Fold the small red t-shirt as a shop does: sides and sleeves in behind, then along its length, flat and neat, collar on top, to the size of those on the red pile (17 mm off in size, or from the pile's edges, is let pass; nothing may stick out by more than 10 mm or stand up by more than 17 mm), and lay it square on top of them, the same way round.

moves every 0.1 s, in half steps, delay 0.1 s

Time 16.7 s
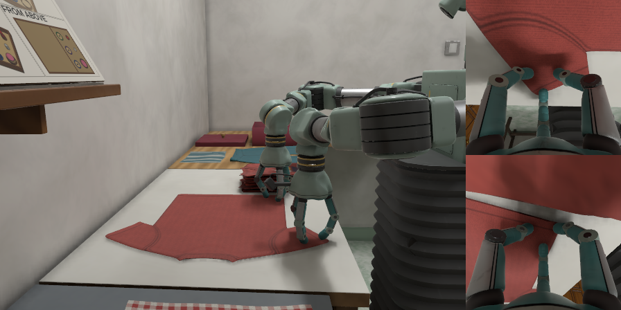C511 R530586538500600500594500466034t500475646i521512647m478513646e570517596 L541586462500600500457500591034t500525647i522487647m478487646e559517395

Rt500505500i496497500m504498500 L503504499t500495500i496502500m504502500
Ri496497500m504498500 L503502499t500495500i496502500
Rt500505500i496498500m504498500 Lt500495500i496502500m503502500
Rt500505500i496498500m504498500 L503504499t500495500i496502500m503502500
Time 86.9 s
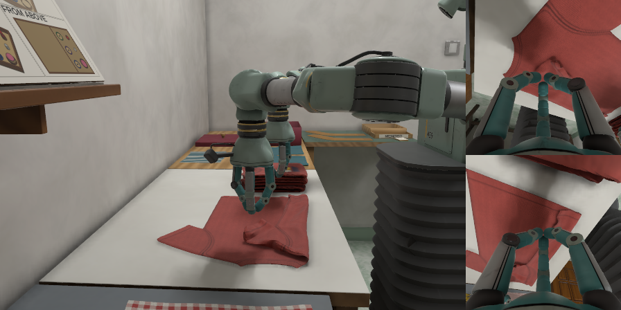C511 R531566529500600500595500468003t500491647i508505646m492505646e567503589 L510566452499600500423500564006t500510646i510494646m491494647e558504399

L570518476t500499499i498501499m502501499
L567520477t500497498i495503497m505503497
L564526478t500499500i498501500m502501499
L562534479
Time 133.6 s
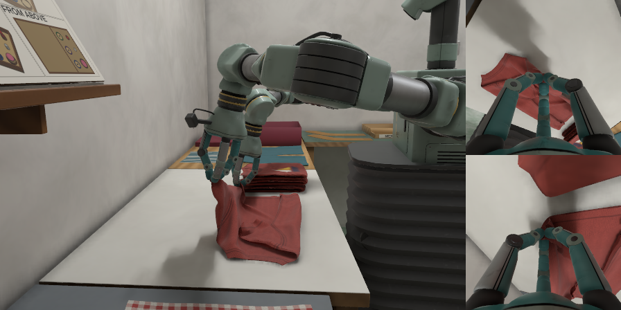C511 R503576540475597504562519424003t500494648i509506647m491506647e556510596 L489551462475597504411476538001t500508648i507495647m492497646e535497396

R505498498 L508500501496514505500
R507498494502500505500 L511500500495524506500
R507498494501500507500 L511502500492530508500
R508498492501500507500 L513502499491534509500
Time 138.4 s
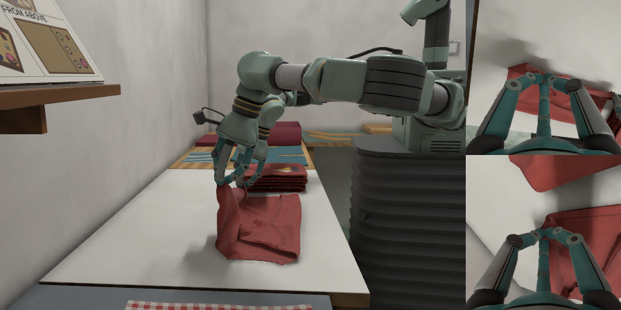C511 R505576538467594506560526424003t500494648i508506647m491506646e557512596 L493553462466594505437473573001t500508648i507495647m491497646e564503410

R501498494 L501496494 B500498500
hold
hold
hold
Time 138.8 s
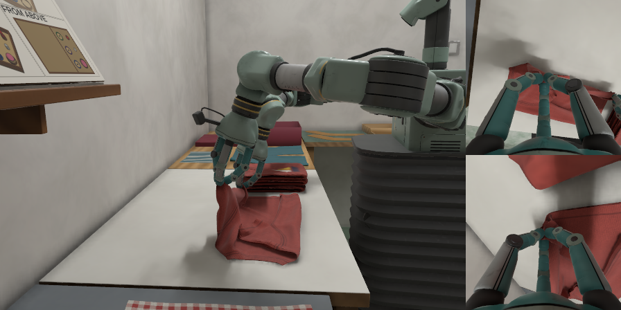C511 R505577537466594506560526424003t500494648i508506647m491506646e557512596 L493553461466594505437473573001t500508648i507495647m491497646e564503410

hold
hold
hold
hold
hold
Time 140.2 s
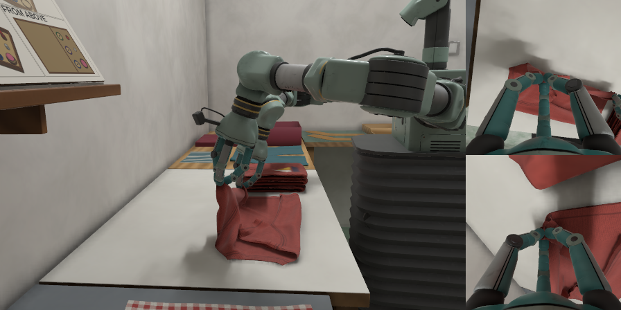C511 R505576537466594506560526424003t500494648i508506647m491506646e557512596 L493553462466594505437473573001t500508648i507495647m491497646e564503410

hold
hold
hold
hold
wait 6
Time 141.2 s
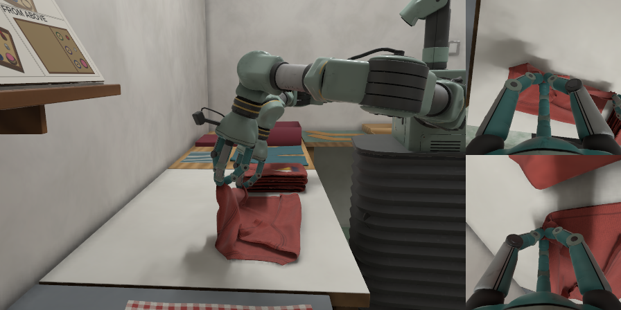C511 R505576537466594506560526424003t500494648i508506647m491506646e557512596 L493553462466594505437473573001t500508648i507495647m491497646e564503410

hold
hold
hold
hold
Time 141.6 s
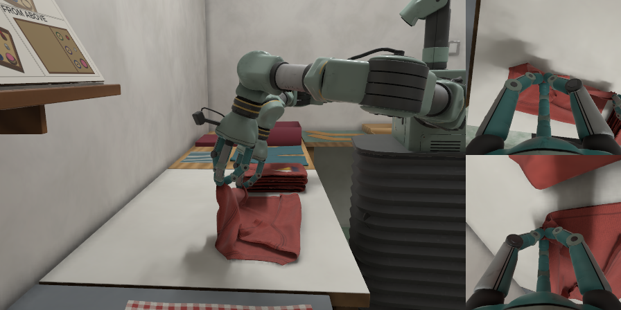C511 R505576537466594506560526424003t500494648i508506647m491506646e557512596 L493553462466594505437473573001t500508648i507495647m491497646e564503410

hold
hold
hold
hold
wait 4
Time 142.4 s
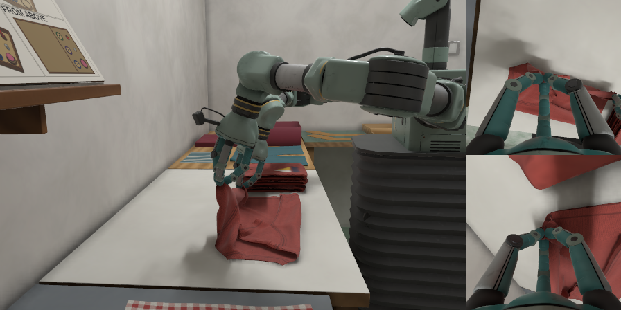C511 R505576537466594506560526424003t500494648i508506647m491506646e557512596 L493553462466594505437473573001t500508648i507495647m491497646e564503410

hold
hold
hold
hold
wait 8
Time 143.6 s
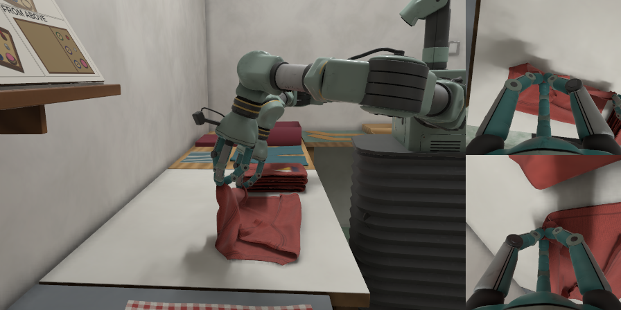C511 R505576537466594506560526424003t500494647i508506647m491506646e557512596 L493553462466594505437473573001t500508648i507495647m491497646e564503410

hold
Le495514502
Le493528501
Le490538502
Le487546505
Le486548507
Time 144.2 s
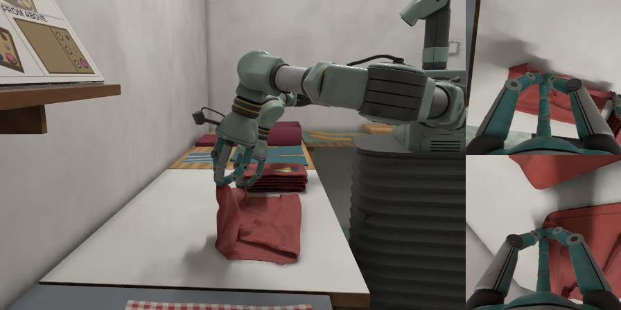C511 R505576537466594506560526424003t500494647i508506647m491506646e557512596 L493553462466594505437473573001t500508648i507495647m491497646e563507410

Le485548509
Le488546508
Le488544508
Re498504495 Le486546511
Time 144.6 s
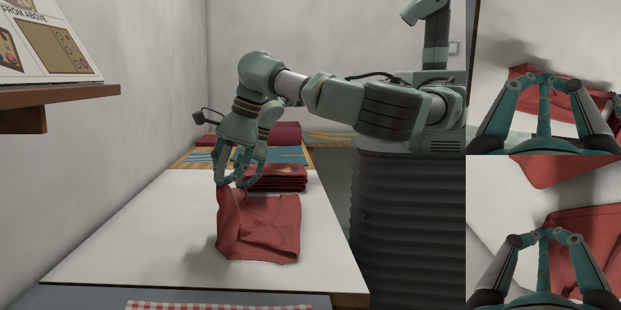C511 R505577537466594506560526424003t500494647i508506647m491506646e557512596 L493553462466594505437473573001t500508648i507495647m491497646e562512411

Le488548512
Le487550514
Le486546516
L504498502e490542513
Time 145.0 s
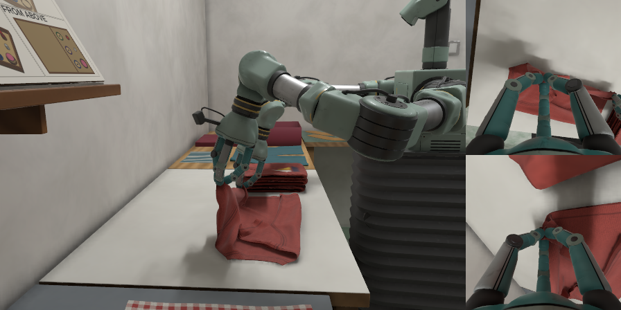C511 R505576537466594506560526424003t500494647i508506647m491506646e557512596 L493553462466594505437473573001t500508648i507495647m491497646e561519412

R504496502501500503500 L508500501498502504500e498532505
R504496500500500504500 L514504502499504506500
R506498501501500507500 L519506502498506510500
R506498501501500507500 L523510502497506512500
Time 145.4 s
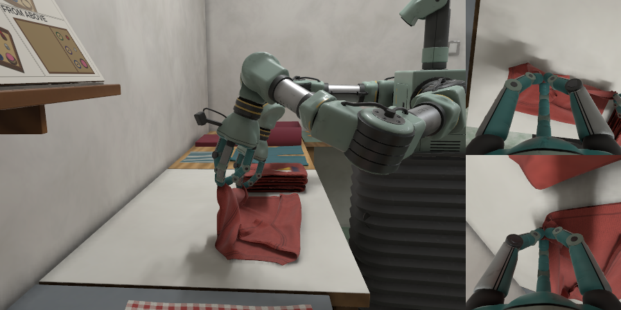C511 R505576537465593506560527424003t500494647i508506647m491506646e557512596 L494554462464593506439472574001t500508648i507495647m491497646e561525412

R508500501501500507500 L525512502497508512500
R508500501500500509500 L528514501498508514500
R508500501500500509500 L530518500498510514500
R508500501501500512500 L534520502497510516500
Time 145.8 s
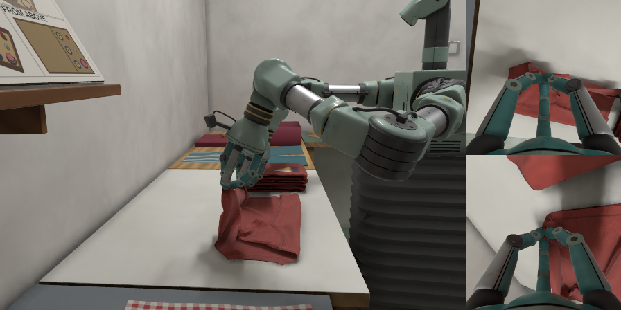C511 R505577537462592507558530425003t500494647i508506647m491506646e557512597 L497556462459591506443469576001t500508648i507495647m491497646e564527410

R509500500501500512500 L537524501497512516500
R509500500503500512500 L539526502498512519500
R511502500501500512500 L540528498498512519500
R510502502503500512500 L542532499498510519500
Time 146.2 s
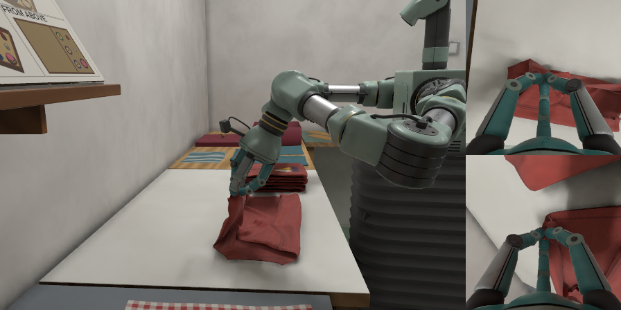C511 R506577537455589508556535425003t500494647i508506647m491506647e557512598 L502560462450586507452465580001t500508648i507495647m491497646e573529404

R510504502501500513500 L545534498503504517500
R510504502502500514500 L545540498506498516500
R511504500502500514500e500496496 L545542496510492513500
R513504501502500514500e500490496 L545546496512490512500
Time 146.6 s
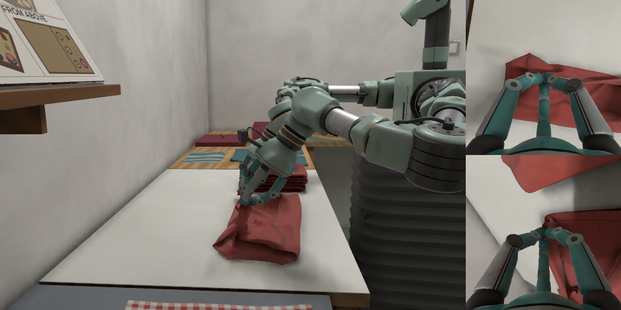C511 R507578537449586509554539425003t500494647i508506647m491506647e557513598 L508566461442581509456459580001t500508648i507495647m491497646e582529398

R513504501502500514500e500484491 L544544495512488512500
R512504503501500513500e500488496 L539540496513486510500
R512506503501500512500e500486491 L534536498512486508500
R510506502501500512500e500488491 L528530497514484504500
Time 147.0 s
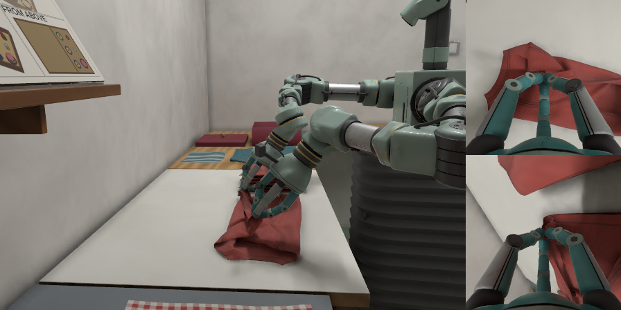C511 R508579537444582510551544426003t500494647i508506647m491506647e557511598 L514572460438577510453453575001t500508648i507495647m491497646e587528395

R510508502501500512500e499486487 L525528498514486502500
R511508500501500512500e499488487 L521524496513486501500
R512508503502500510500e499488487 L519520497513486501500
R512506503502500510500e499486482 L514516498511486500500
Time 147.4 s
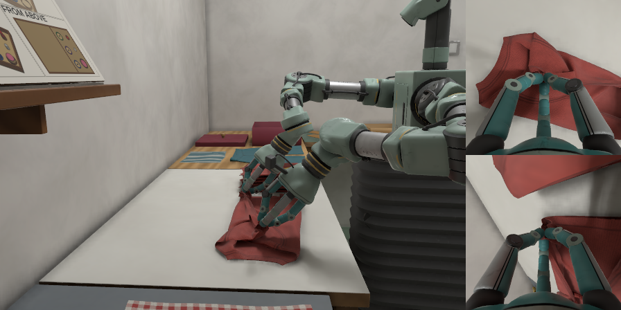C511 R510581537439578510548547426003t500494647i508506647m491506647e557508596 L517577460436576511448446566001t500508648i507495647m492497646e591526394

R511506505503500508500e499488487 L513514499511488500500
R509508504501500507500e499490482 L510512502511490500500
R507506503501500507500 L507508503508492501500e509526500
R507504503 L504506500506492501500e513544501
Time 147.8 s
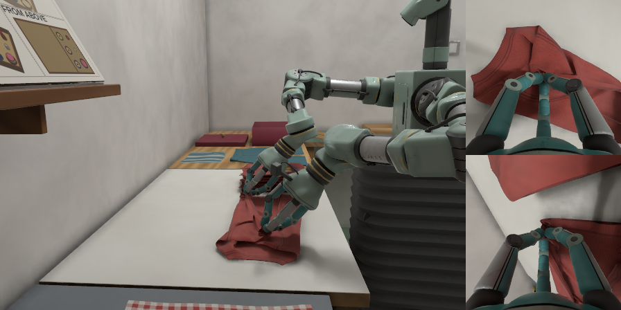C511 R511582538436576511546550427003t500494647i508506647m491506647e557506594 L518580459435575511445443561001t500508648i507495647m492497646e592525393

R505502502500500504500 L505502498504494500500e515546500
hold
L503498497
hold
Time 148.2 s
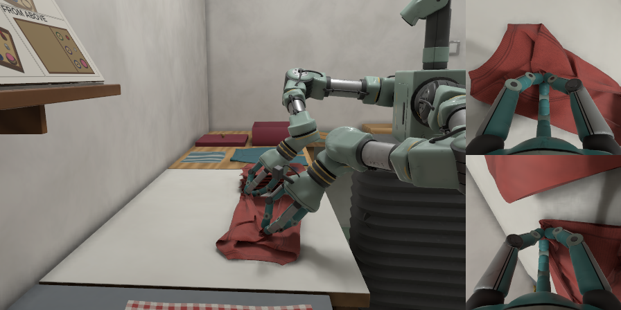C511 R511582538434574511545551427003t500494647i508506647m491506647e557505593 L519580459435575511443441557001t500508648i507495647m492497646e594530393

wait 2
L502498501
Rt500517488i478486483m521487484 L503500503t500482488i479513484m522511484
R502496501t500502495i493494494m507495494 Lt500497495i495504494m506502494
R504494502t500490499i505502499m496501500 L502498505t500510498i508496499m493494499
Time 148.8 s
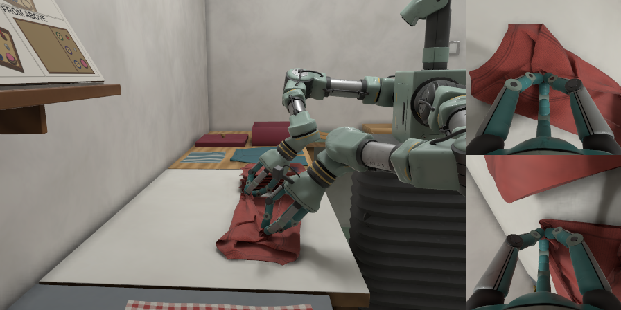C511 R511582538434574511545551427003t500494647i508506647m491506647e557506593 L519581459435575511443441557001t500508648i507495647m491497646e594531393

R504492502t500489500i507504500m493503501 Lt500511499i511494500m491492500e495500502
R504490502t500489501i508505501m493504501 L503494503t500512501i512493502m490492502
R505490502t500495501i505503501 L505490502t500505501i507496502m494496502
R508490501t500499500m499501500 L506488501i502499501m498499501
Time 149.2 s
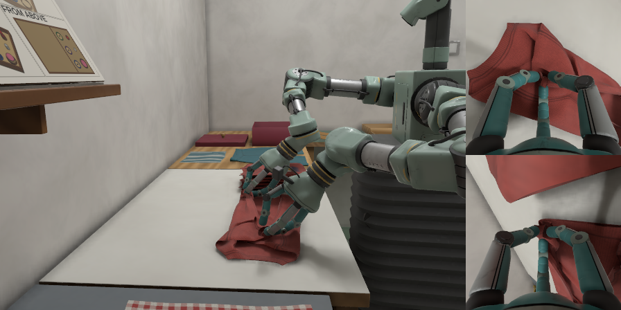C511 R511582538434574511545551427020t500481647i515509646m485508647e557505593 L519581460435575511443441557024t500521646i517490646m483490646e594531393

R510492502t500501500 L510488498t500499500m501500500
R513492501 L511488496i499501500
R523494503t500501500 L513490495499500497500
R531494503 L514488498499500493500
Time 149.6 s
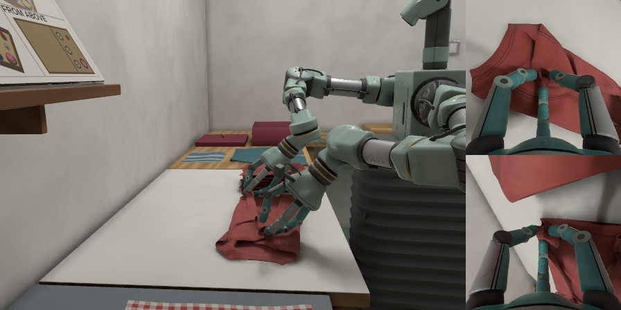C511 R513581538434574511545551427021t500481647i516509647m484509647e557504593 L520579459435575511443441557025t500520646i518490647m482490646e594528393

R538492504501500498500 L515488496498500490500
R539490502500500496500 L515486496497500488500
R533486499499500488500 L518486495496500485500
R527482499497500481500 L518484493497500481500
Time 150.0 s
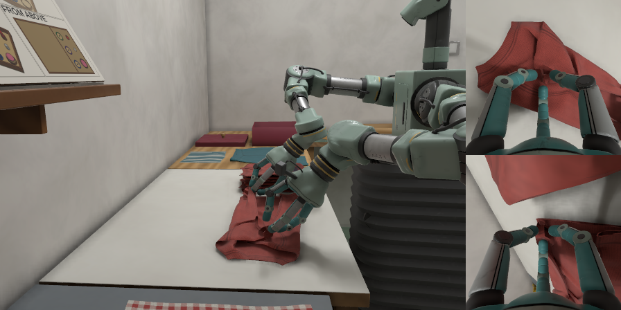C511 R518580538435575511546551427020t500482647i516509647m484509647e557502594 L522578458438578510440445558025t500520646i518490647m483490646e594526393

R523476497495500476500 L517482492496500479500
R519470496495500472500 L515480491496500479500
R515466496494500469500 L510480491495500478500
R511464496495498467500 L506478492495500476500
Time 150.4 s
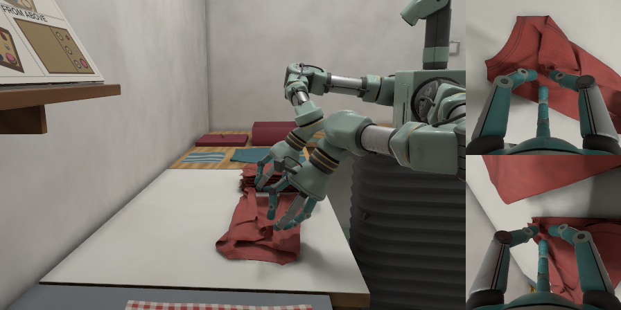C511 R521578538443582510550544426020t500482647i516509647m484509647e558501596 L524576457446584509435452559025t500520646i518490647m483490646e594526393

R507466499496492470500 L504476491495500476500
R507468499498484471500 L502474490496502474500
R506470501500478471500 L501472487494502473500
R508470501500476471500 L499470487494502473500
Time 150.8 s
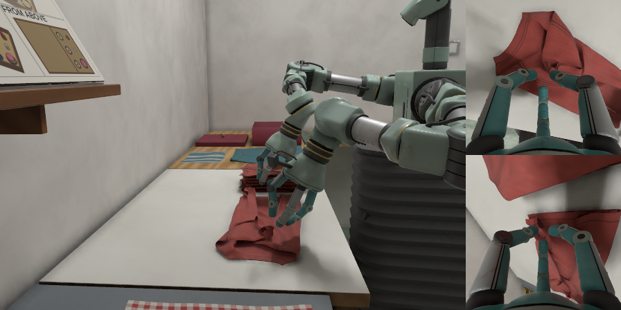C511 R523573537459591506561533428020t500482647i516509647m484509647e559498600 L525573455458591507429463560024t500520646i518490647m483490646e589529395

R506472501501476472500 L499468487494502473500
R505474502501476474500 L498468484494502473500
R503476503501476474500 L498468484494502473500
R505476504501476474500 L498468484494502473500
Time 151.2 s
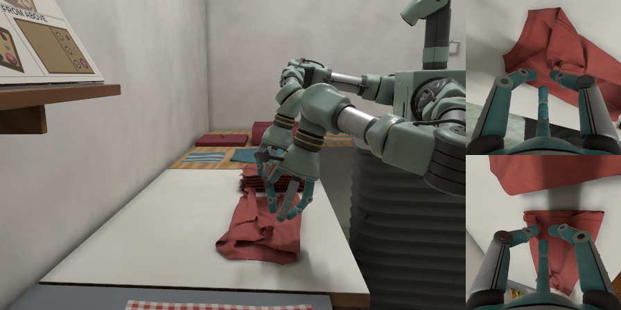C511 R524569537470595503572525435020t500482647i516509647m484509647e559497601 L525569453470595505426473562024t500520646i518490647m483490646e585530397

R503478503501478474500 L500468485495502476500
R503480503500478476500 L500468485495502476500
R503482503501480478500 L500470485496502479500
R503484503500480480500 L498470484496500479500
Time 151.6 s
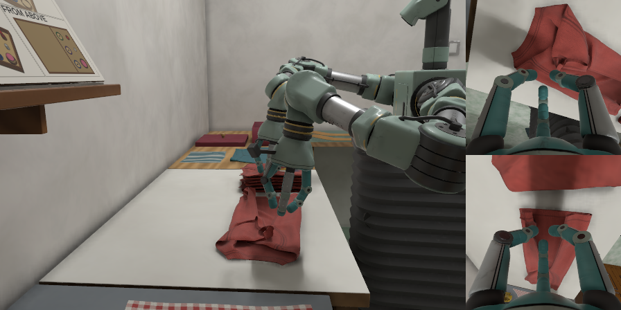C511 R524566537485599500583513446020t500482647i516509647m484509647e560496601 L525565450485599503424487563024t500520646i518490647m483490646e578528400

R503486503502482481500 L500472485497500481500
R503488503501484483500 L499474487497500483500
R502490505500486485500 L500476489498502486500
R502492505501488487500 L500478491497502488500
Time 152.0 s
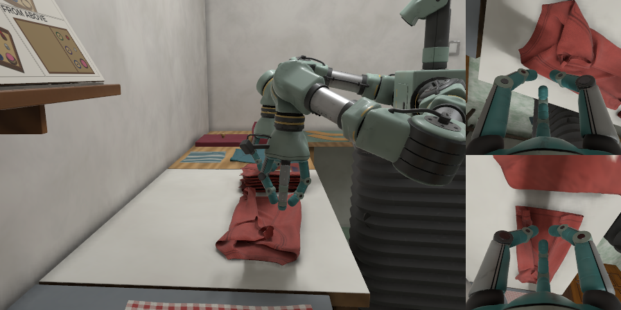C511 R524564537495600500589505454020t500482647i516509647m484509647e560495599 L525561448495600501423495563024t500520646i518490647m483490646e575526402

L501484494
R503494503500496496500
hold
hold
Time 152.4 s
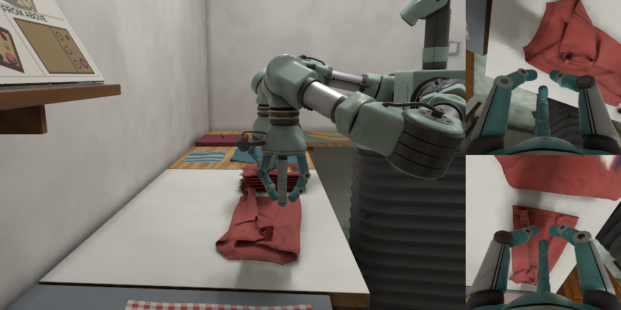C511 R524564538500600500591500458020t500482647i516509647m484509647e559495599 L524559446500600500423500564024t500520646i518490647m483490646e574524402

hold
hold
R497498503500498500500t500499500i501500500m499501500 L501496507500496500500i498501499e495490502
R491500505500494500500 L500498511500490500500t500499500i499500500m500501500
